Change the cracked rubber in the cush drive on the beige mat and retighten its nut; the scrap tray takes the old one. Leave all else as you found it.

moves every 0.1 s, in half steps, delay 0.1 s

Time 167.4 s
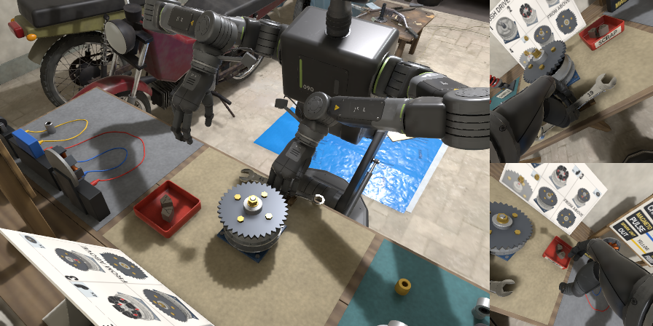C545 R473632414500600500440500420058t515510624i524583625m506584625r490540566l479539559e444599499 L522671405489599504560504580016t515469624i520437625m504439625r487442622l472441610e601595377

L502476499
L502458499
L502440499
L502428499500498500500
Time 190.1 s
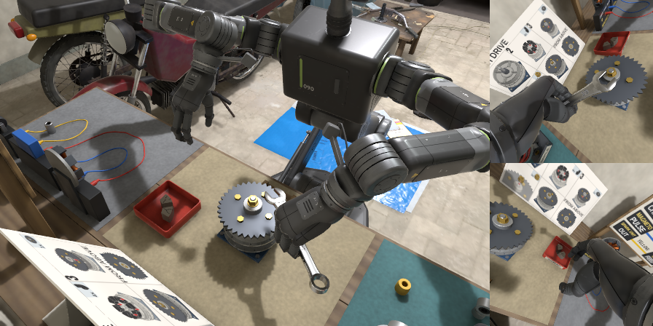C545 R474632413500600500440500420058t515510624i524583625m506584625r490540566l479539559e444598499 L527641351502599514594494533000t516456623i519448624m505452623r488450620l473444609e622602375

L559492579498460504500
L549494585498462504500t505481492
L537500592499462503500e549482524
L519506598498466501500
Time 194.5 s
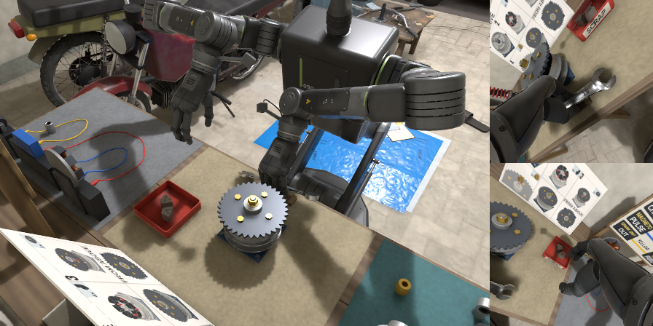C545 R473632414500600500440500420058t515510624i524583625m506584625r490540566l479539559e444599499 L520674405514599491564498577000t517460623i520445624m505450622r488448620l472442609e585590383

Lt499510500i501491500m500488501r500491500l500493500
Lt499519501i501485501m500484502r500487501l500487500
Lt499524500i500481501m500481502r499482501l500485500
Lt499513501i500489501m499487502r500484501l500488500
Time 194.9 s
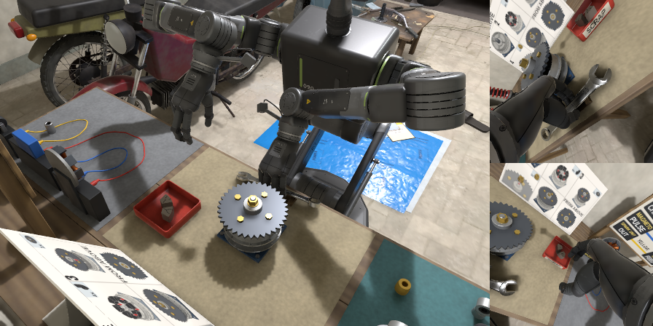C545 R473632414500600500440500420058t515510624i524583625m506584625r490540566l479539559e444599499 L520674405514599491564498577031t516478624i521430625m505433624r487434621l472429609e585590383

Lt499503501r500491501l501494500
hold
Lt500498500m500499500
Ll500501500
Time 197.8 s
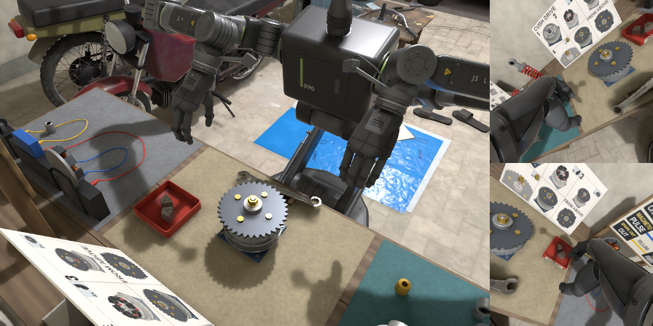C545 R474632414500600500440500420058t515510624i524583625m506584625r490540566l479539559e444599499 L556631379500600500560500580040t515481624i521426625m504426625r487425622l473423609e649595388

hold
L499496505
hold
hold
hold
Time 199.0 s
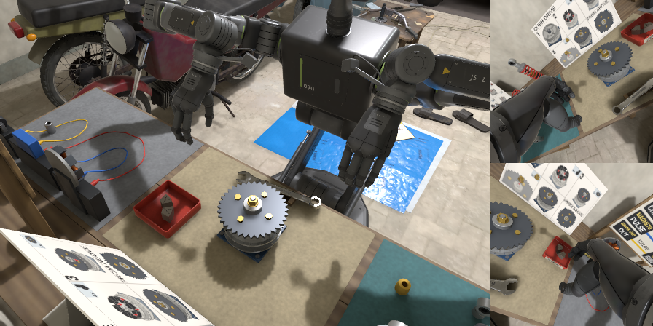C545 R474632414500600500440500420058t515510624i524583625m506584625r490540566l479539559e444599499 L556631380500600500560500580040t515481624i521426625m504426625r487425622l473423609e649595388

done
